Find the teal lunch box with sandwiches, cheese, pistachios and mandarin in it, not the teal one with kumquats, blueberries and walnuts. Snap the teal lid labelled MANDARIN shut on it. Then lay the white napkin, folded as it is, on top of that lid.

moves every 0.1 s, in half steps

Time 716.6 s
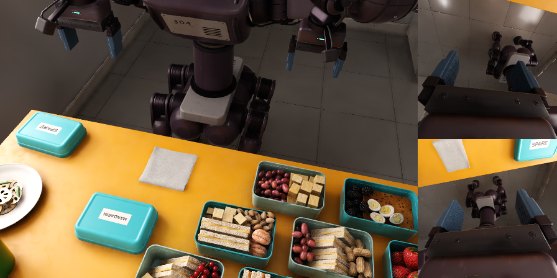C547 R440609416500600500403500526094e370577467 L562627423500600499403500526094e637599463

hold
hold
Le500506496
hold
Le500516490
hold
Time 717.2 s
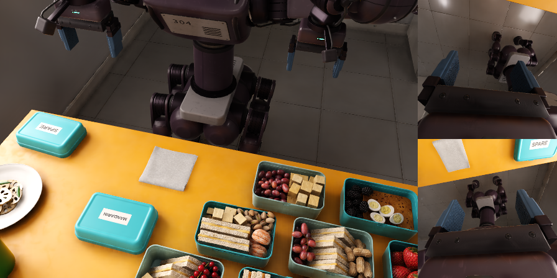C547 R440609416500600500403500526094e370577467 L562628423500600499403500526094e637600462

Le500516490
hold
L502498500e500512494
Le502514494
hold
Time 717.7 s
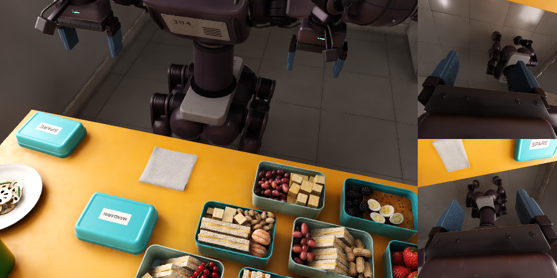C547 R440609416500600500403500526094e370578467 L562627423500600499403500526094e637604460

Le500512492
hold
L500500500e500516490
Le500516490
Le500518488
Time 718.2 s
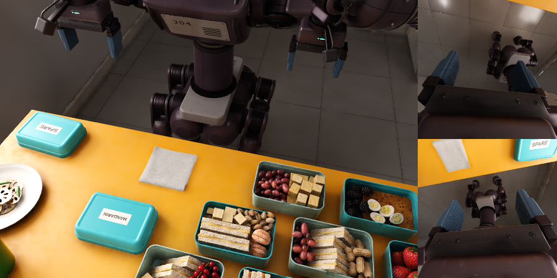C547 R440610416500600500403500526094e370578467 L562628423499600499403500526094e637607458

hold
L502500500e498514490
L502500500500498498500e498516488
Le498522484
hold
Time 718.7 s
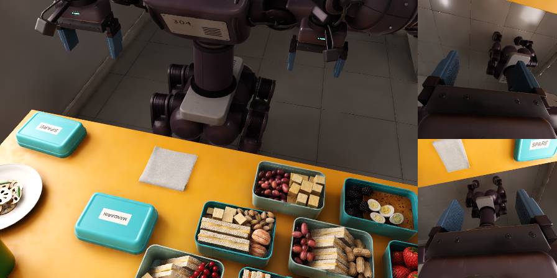C547 R440610416500600500403500526094e370577467 L562627423500600499403500525094e637611455

Le500520488
Re500506498 L502500500e498522488
Le496528486
Re502494504 Le496524484
L500504498500500502460e496526486
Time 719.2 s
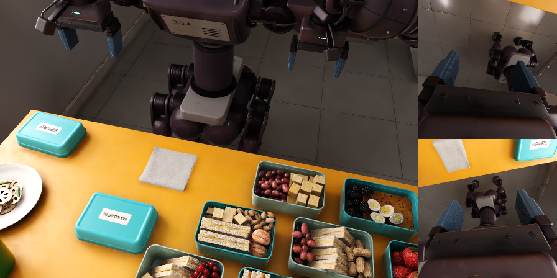C547 R440610416500600501403500526094e370578466 L562627423500600500403500525094e636617452

L498516476500500506460e500526492
L497532454504500512460
L495546428506500520500
L493556412506500526500
L492562406506500528460
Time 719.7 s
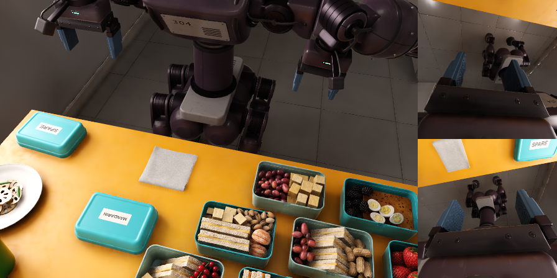C547 R440609416500600500403500526094e370578467 L561636410487599504404487525064e636622451

L492562404504500528472e494514488
L488562404504500528500e490510480
L484560406504500528500e486512472
L471550420504498522500e477518458
L455542437502498516500e471526450
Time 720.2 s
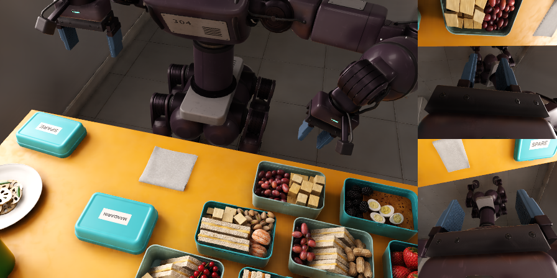C547 R440609416500600500403500526094e370577467 L557652387466593510410464524036e632625444

L439534451
L423526467498500500500
L408518482498500492500
L394514488496500488500
L390512494496500488500
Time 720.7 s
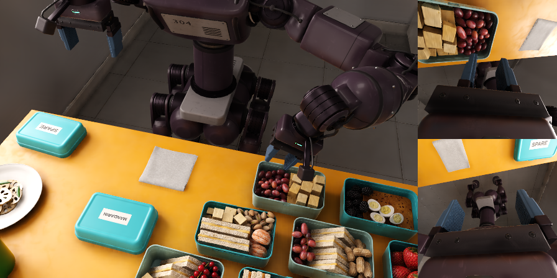C547 R440609416500600500403500526094e370577467 L536659380468594509409466524036e618637427

L388510498496500488500
L390508498496500488500
L388510496496500488500
L388510496496500488500
L388510496496500488500
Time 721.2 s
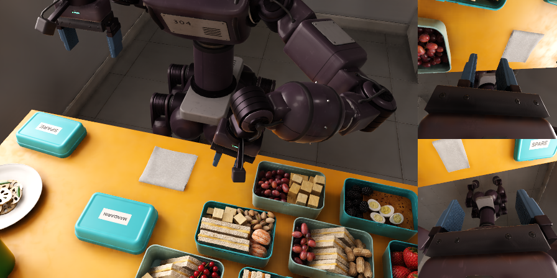C547 R440610416500600500403500526094e370577467 L507661379479598506406478526036e593645409

L388508498496500488500e393490450
L388510498498500488500e395478456
L388508496498500488500e389480462
L388510498498500488500e387474468
L388510496496500488500e388466476
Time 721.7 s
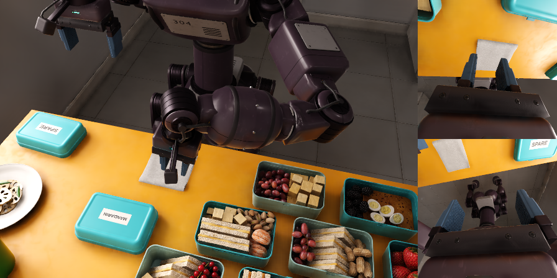C547 R440610416500600500403500526094e370578467 L478663379490599503404490526036e564641398

L390508496496500488500e386472484
L394508498496500490500e386482494
L414510497498500492500
L440506497498500494500
L472502498
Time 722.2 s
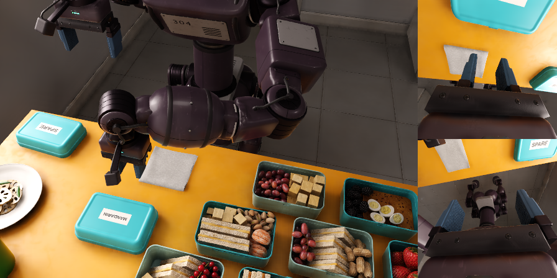C547 R440610416500600500403500526094e370577467 L454665379500600500404500526036e539636397

hold
hold
hold
L500500500
hold
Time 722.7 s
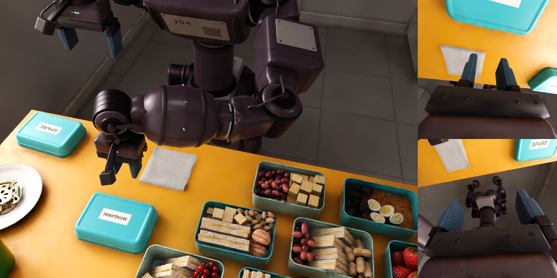C547 R440609416500600500403500526094e370577467 L453665379500600500404500526036e537636397

L500514498
L500538496500502500500
L498566496
L498582494502502500500
L498580494
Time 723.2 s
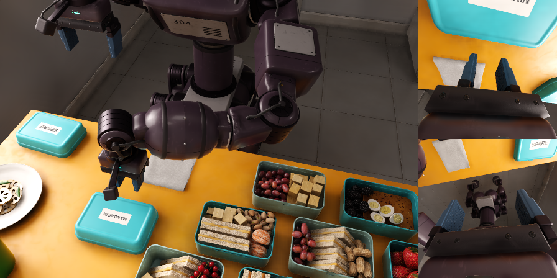C547 R440610416500600500403500526094e370577467 L453679377500600501404500528036e537642398

L498566492
L498546490
L496528484
L496518484
L496518490
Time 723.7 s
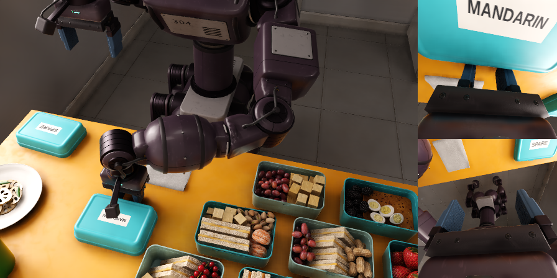C547 R440609416500600500403500526094e370577467 L452689374500600501404500528036e536647400

L500516496
hold
hold
L500508498500502500464
hold
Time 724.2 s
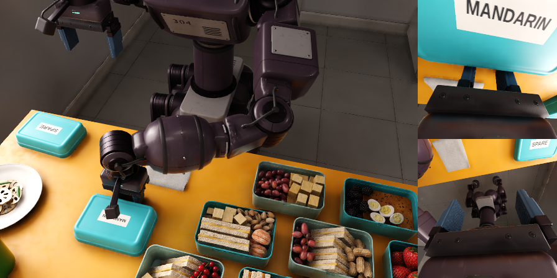C547 R440610416500600500403500526094e370577467 L452689374501600500404501528037e535647400

hold
L500508498
hold
L498508500502500502500
hold
hold
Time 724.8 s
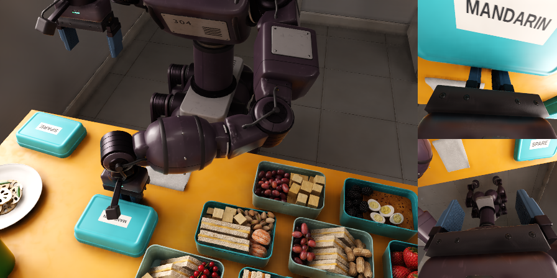C547 R440610416500600500403500526094e370578467 L452689374500600500404501528021e536647400

L496502502
L496480502e502484496
L498450502
L502412500
L508400502
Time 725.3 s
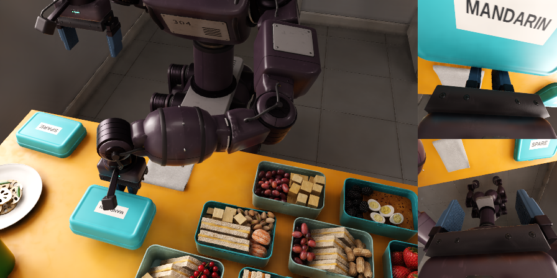C547 R440609417500600500403500526094e370577467 L452677374499600500404499528021e536642399

L530408498
L558430491
L588460487e580480491
L602486486500498500500e594492496
L608504488e600502504
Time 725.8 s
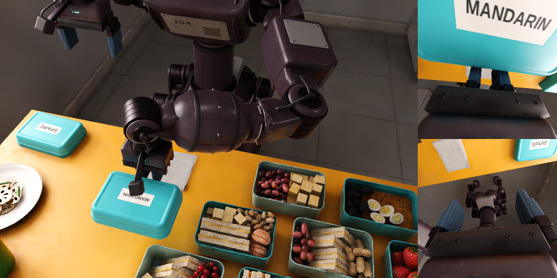C547 R440609416500600500403500526094e370577467 L471665372499600500404499527021e551635396

L608506486500498498500e598502510
L608506486500498498500e596500514
L606506486e594498518
L606506486500498500500e592496522
L606506486e590492529
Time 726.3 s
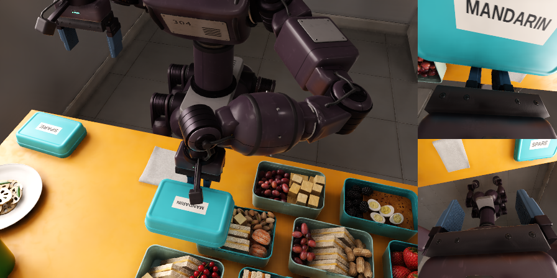C547 R440610416500600500403500526094e370578467 L498666368500600500403500526021e576635400

L606506486500498500500e587488533
L600504488
L582504491500498498500
L556504491
L528502496
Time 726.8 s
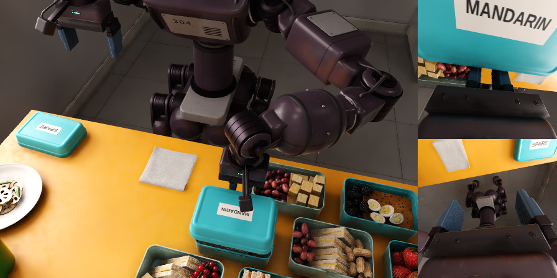C547 R440610416500600500403500526094e370577467 L519667365500600500403500524021e594633407

hold
hold
hold
hold
L500502500498500500500
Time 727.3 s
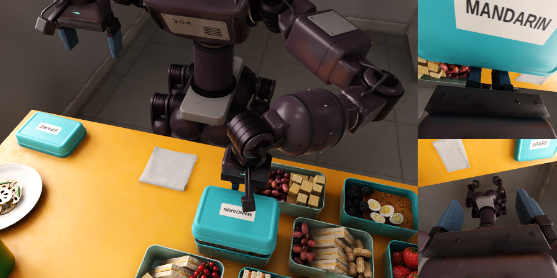C547 R440609416500600500403500525094e370577467 L519667365500600500403500524021e595633408

L500514506492500498500
L502530512486500496500
L502536510486500496500
L500530504490500498500
L498524502
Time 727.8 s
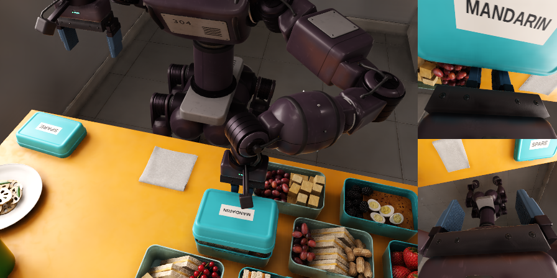C547 R440609416500600500403500526094e370577467 L519674366502600491403505524021e597635409

L500518500
L502510496
L504504494
L504502492
L506500492
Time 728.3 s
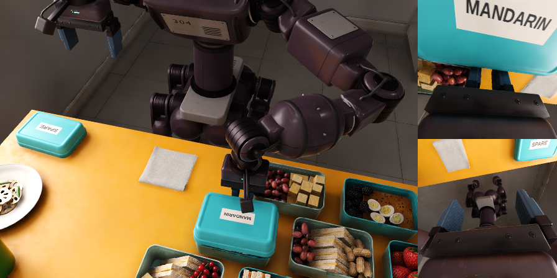C547 R440609416500600500403500526094e370577467 L520676365502600491403505524021e597636410

L504500494504500502500
L502502498510498502500
L500504498512498504500
L500504498512500504500
L500504500508500502500
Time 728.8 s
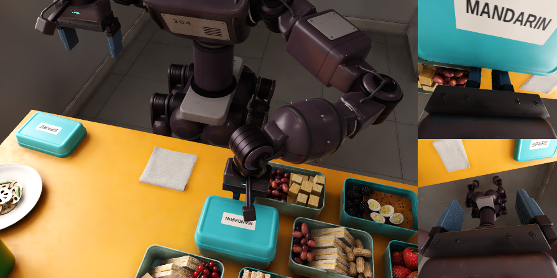C547 R440609416500600500403500526094e370577467 L520677365500600500403500524021e596636409

L500504502
L500504502
L500502500
hold
hold
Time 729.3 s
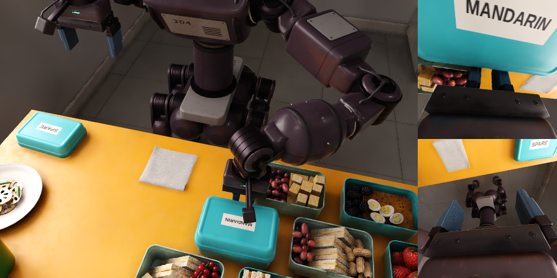C547 R440609416500600500403500526094e370577467 L520677365500600500403500524021e596637409

hold
hold
hold
L500500500500500500510
L500500500500500500505
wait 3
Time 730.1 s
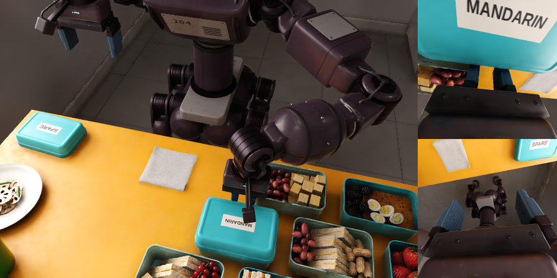C547 R440609416500600500403500526094e370577467 L520677365500600500403500524026e596637409

L500488502500502500500
L500468506
L498446498500502502500
L496430484e490466488
L489442454
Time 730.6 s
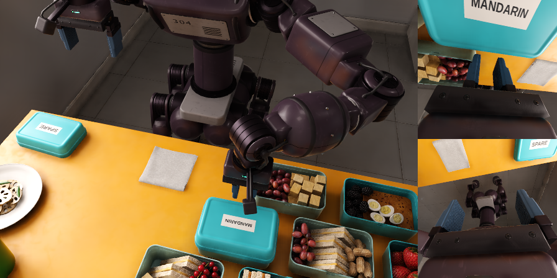C547 R440609416500600500403500526094e370577467 L520667364499600500403499525026e595633408

L481470424
L479498414
L483510424
L489520450
L496530478
